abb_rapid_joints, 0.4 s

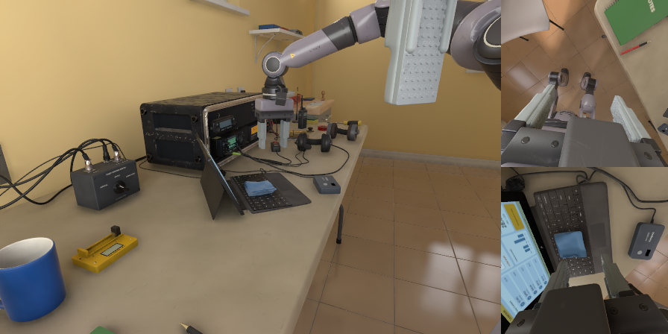R joints 34 114 -66 78 -62 66 -123, 211 -708 891, 3 0 -100, -100 7 -3, 54. L joints 107 -5 -74 71 -78 108 -100, 400 -57 1086, 0 0 -100, 0 -100 0, 94. Torso joints 330. Camera 538 14 1095, -32 -89 -33, -94 34 -2
T_ROB_R: MoveAbsJ [34.1,113.8,-65.8,77.6,-61.8,66.3,-123.2], vmax, fine, tool0;
T_ROB_R: g_MoveTo 54.1;
T_ROB_L: MoveAbsJ [106.6,-4.8,-74.4,70.6,-78.4,108.5,-100.4], vmax, fine, tool0;
T_ROB_L: g_MoveTo 94.0;
Set_torso [330.3];

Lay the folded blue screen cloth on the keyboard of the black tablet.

T_ROB_R: MoveAbsJ [32.6,112.9,-62.6,76.0,-63.1,69.7,-122.5], vmax, fine, tool0;
T_ROB_R: g_MoveTo 94.0;
